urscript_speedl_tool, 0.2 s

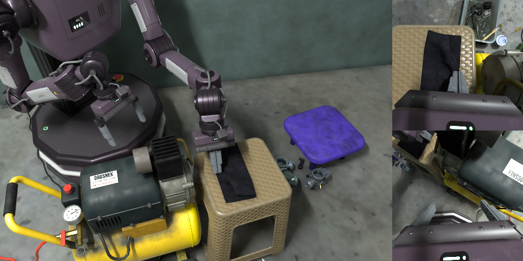R -226 723 669, 26 94 -21, -62 0 -79, 110. L 33 807 585, 9 91 -39, -98 1 -21, 1. Camera 1187, -3 74 67, 100 3 0

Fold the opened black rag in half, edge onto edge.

speedl(in_tool([0.000, 0.000, 0.000, 0.00, 0.00, 0.00]), a=5) # right
rq_move(0) # right
speedl(in_tool([0.002, 0.000, 0.000, 0.00, 0.00, 0.00]), a=5) # left
rq_move(203) # left
